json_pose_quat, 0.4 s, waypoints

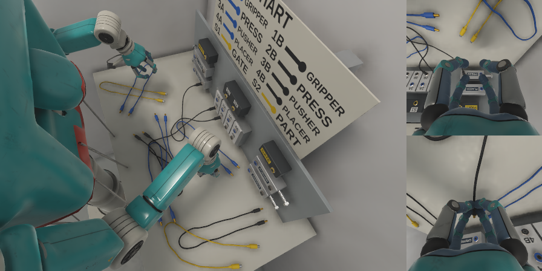R 405 -149 65, 15 -7 -99, 93 34 11, 7, tips 0 -7 121, 8 0 122, 0 13 124, -13 0 123. L 332 280 162, 43 -1 -90, -64 70 -31, 31, tips 0 22 123, 22 0 123, 0 -22 123, -22 0 123. Base. Camera 237 -331 764, 26 40 -88, 91 -40 9
{"right": {"position": [0.405, -0.149, 0.065], "rotation": [0.081, 0.574, 0.815, 0.013], "gripper": 0.007, "thumb": [0.000, -0.007, 0.121], "index": [0.008, 0.000, 0.122], "middle": [0.000, 0.013, 0.124], "ring": [-0.013, 0.000, 0.123]}, "left": {"position": [0.332, 0.280, 0.162], "rotation": [0.203, -0.374, 0.901, -0.088], "gripper": 0.031, "thumb": [0.000, 0.022, 0.123], "index": [0.022, 0.000, 0.123], "middle": [0.000, -0.022, 0.123], "ring": [-0.022, 0.000, 0.123]}, "base": [0.000, 0.000, 0.000]}

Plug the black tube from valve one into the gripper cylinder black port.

{"right": {"position": [0.436, -0.228, 0.095], "rotation": [0.068, 0.477, 0.876, 0.019], "gripper": 0.000, "thumb": [0.000, 0.006, 0.112], "index": [-0.013, 0.000, 0.107], "middle": [0.000, -0.012, 0.107], "ring": [0.011, 0.000, 0.107]}, "left": {"position": [0.333, 0.280, 0.162], "thumb": [0.000, 0.023, 0.123]}}
